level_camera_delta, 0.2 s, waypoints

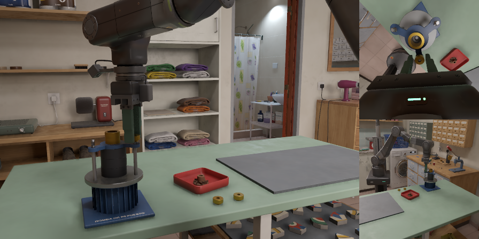R -106 138 661, 0 100 -1, 22 0 98, 33. Camera 318, 0 16 99, 100 1 0

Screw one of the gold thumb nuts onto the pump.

R500499500500500500501
